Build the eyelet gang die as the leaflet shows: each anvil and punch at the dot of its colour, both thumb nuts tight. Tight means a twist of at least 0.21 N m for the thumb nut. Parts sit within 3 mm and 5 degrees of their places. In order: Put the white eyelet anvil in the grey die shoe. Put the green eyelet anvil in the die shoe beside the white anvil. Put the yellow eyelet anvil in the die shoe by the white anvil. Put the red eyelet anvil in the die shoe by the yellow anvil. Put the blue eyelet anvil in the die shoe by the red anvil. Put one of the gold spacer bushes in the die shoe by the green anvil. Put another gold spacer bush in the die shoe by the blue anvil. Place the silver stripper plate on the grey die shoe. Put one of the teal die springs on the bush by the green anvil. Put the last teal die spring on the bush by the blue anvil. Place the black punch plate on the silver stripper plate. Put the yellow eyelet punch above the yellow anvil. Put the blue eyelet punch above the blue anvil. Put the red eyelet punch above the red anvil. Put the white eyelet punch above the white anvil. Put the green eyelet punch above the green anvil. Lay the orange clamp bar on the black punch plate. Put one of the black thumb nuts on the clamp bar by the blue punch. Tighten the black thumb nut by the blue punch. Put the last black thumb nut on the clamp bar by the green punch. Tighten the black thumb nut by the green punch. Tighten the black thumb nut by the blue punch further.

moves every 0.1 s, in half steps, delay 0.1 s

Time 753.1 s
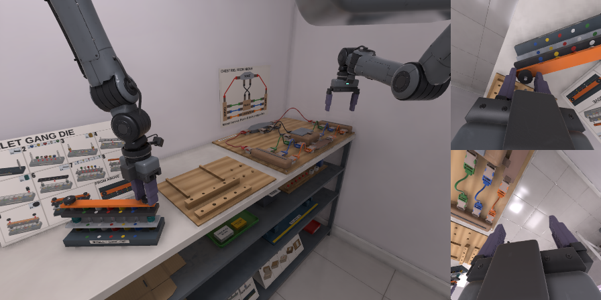C524 R623561491500600499600500493094e625521401 L442593376501600500413500549040e420450372

L486464501500474500500
L474474500500466500500e502468502
L464486501500464500500
L456496502500464500500
L454500500500464500500
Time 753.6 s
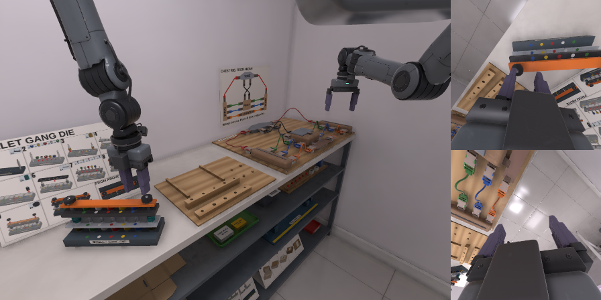C524 R623561491500600499600500493094e625521401 L435586376500600500403500522040e421441374

L456500500500464500500
L456500500500464500500
L456500500500464500500
L456500500500464500500
L458500500500466500500
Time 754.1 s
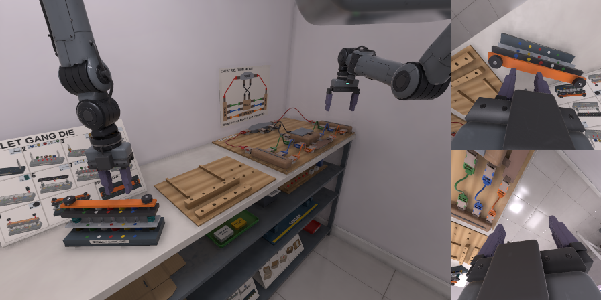C524 R623561491500600499600500493094e625521401 L423586376501600500401501487040e421440374

L458500500500466500500
L456500500500464500500
L456500500500464500500
L456500500500464500500
L454500500500464502500
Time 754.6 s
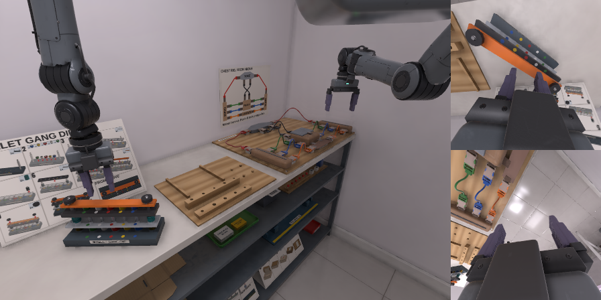C524 R623561491500600499600500493094e625521401 L411586376501600500411501455040e421440373

L454500500500464502500
L454500500500464500500
L454500500500464500500
L454498500500464500500
L456500498500464500500
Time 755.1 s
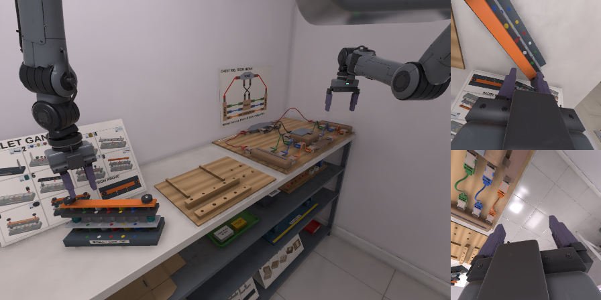C524 R623561491500600499600500493094e625521401 L398586376500600501432501427040e420443372

L456500498500464500500
L458504500500466500500
L468518501500470502500
L484534500500476502500
L496536500500484500500
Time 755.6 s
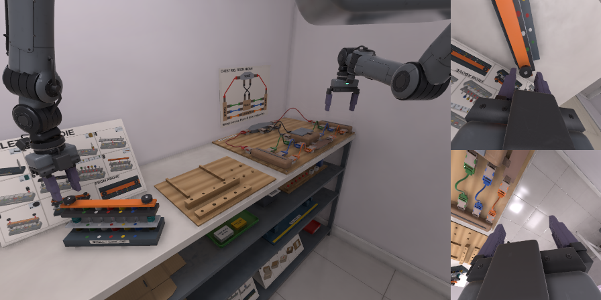C524 R623561491500600499600500493094e625521401 L387588376500600501458501409040e420448371

L500530500500490500500
L500516500
hold
L498500500
hold
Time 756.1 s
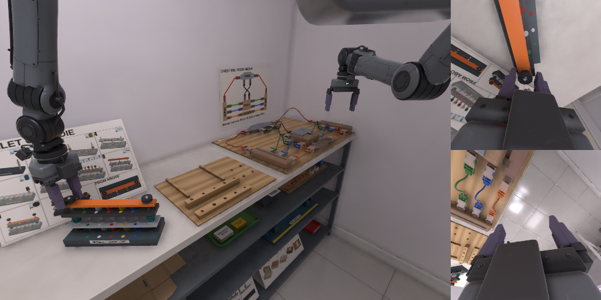C524 R623561491500600499600500493094e625521401 L387594376500600501464501407040e420454370

L500500500500500500460
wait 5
L500500498
hold
hold
hold
L500500498500530500500
